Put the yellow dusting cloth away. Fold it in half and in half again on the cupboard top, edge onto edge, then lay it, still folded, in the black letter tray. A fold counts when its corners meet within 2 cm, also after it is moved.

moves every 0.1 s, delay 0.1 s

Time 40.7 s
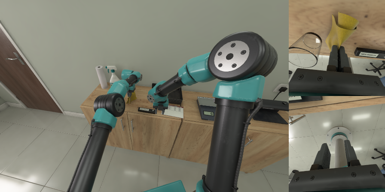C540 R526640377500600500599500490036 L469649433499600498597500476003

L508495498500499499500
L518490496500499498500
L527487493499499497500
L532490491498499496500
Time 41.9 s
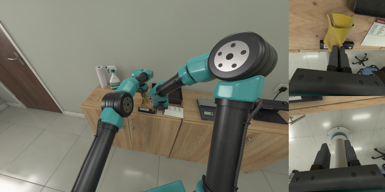C540 R525640377500600500599500490036 L501644424522597493595477480003

L510504497499500495500
L507504499499500496500
hold
hold
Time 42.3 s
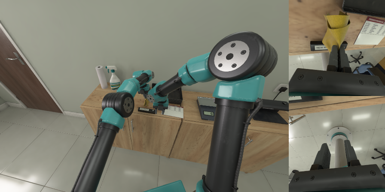C540 R526640377500600500599500490036 L506645423529595492593470481003

hold
L500500500
hold
hold
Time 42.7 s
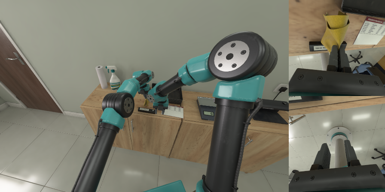C540 R526640377500600500599500490036 L506646423530595492593469481003

hold
hold
hold
hold
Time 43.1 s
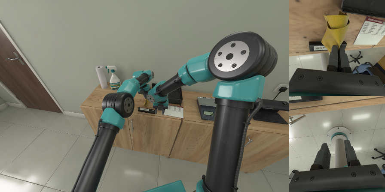C540 R525640377500600500599500490036 L506646423530595492593469481003

hold
L500507499
L500513499
L495514500
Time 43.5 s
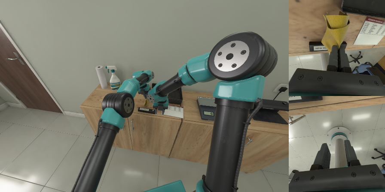C540 R525640377500600500599500490036 L506647423530595492593469481003

L488510502
L479507504501499501500
L473506505501499502500
L469507506501500505500
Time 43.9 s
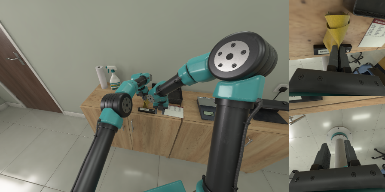C540 R525640377500600500599500490036 L501652424529595493594470482003

L468509506501500508500
L469512506502500510500
L470515506503500511500
L473518505502500511500
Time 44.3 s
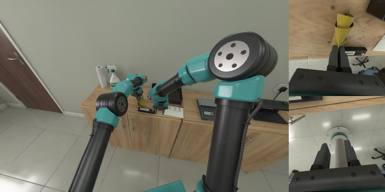C540 R526640377500600500599500490036 L489655426521598494596478481003

L476519504502500511500
L481521503502500510500
L485520503502500508500
L488519502
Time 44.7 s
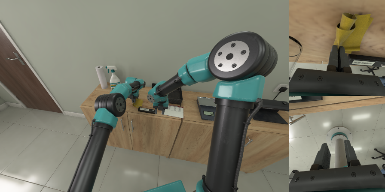C540 R525640377500600500599500490036 L478662428505600497598494481003

L491515502
L495509501
hold
hold
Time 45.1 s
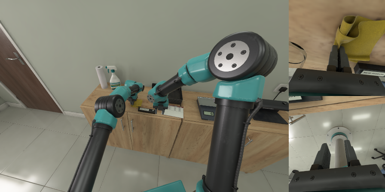C540 R525640377500600500599500490036 L473670429500600498598500481003

hold
R495501509500500504464 L502500502
R488504519499500509500 L503500504500499498500
R480508532499500515500 L505500507500498496500
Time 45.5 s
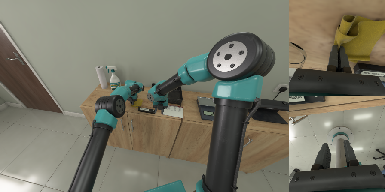C540 R525640379498600500599502490033 L473670429500600498598500481003

R473510542499500519500 L506499509501498494500
R468513549499499522500 L508499510501497494500
R466514551499498524500 L507499510500497494500
R467515547500498523500 L506499508500498495500
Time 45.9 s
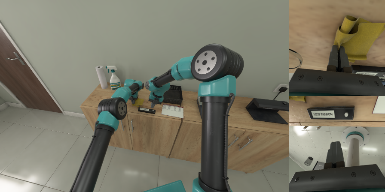C540 R513644395472596498596528490000 L476669433508600500598492484003

R469516540500499521500 L503499506500499496500
R471519532500499518500 L502499503500499498500
R474523526500498516500
R475526522499498514500
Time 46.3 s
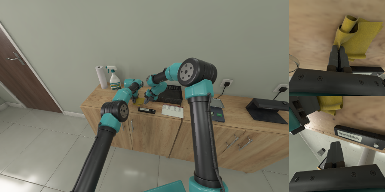C540 R500651413444583496583556492000 L478669435513599500598487486003

R477527519499499513500
R481523514500499510500
R488517509500499507500
R494508504
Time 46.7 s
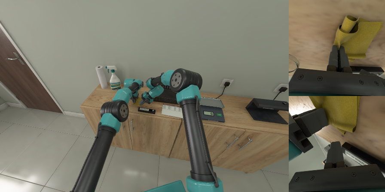C540 R490662421430571494571570494000 L478669435513599500598487486003

R498503501
hold
hold
hold
R496503499500497502500
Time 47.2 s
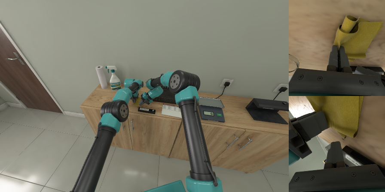C540 R488664422428569493569572494000 L478669436513599500598487486003

R492507498500494503500
R493511499500495503500
R496511499
R499508500500499501500
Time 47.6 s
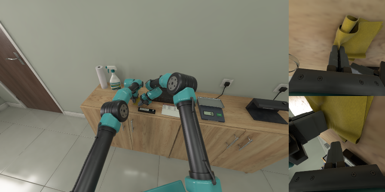C540 R485667422426566489567574498000 L478669435513599500598487486003

R500503500
R500502500
hold
R500502500
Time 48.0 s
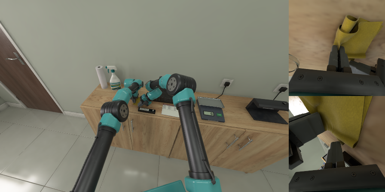C540 R485669422426566489566575499000 L478669436513599500598487486003

hold
hold
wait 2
R500501500
hold
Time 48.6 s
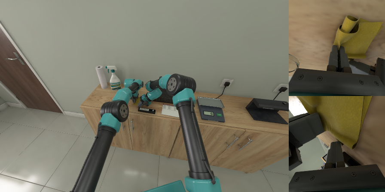C540 R485669422426566489566575499000 L478669436513599500598487486003

R500501500
R500501500
hold
R500501500
R500501500
